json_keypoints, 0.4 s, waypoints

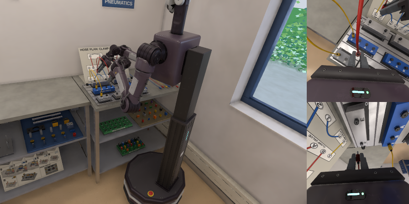R 656 33 986, 34 48 -81, -88 47 -9, 13. L 462 103 991, 57 6 -82, 12 -99 1, 12. Base. Camera -458 1032 1612, 43 -75 -51, -82 -56 14
{"right": {"points": [614.9, -24.4, 1083.3, 670.2, 25.4, 987.7, 641.5, 40.6, 984.7]}, "left": {"points": [393.4, 95.7, 1089.8, 463.6, 87.0, 991.6, 459.7, 118.9, 991.2]}, "base": [0.0, 0.0, 0.000]}

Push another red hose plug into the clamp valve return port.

{"right": {"points": [620.9, -1.3, 1056.3, 664.2, 53.2, 958.0, 646.9, 63.1, 957.9]}, "left": {"points": [391.8, 106.9, 1090.8, 461.3, 108.4, 992.5, 457.9, 128.1, 992.5]}}
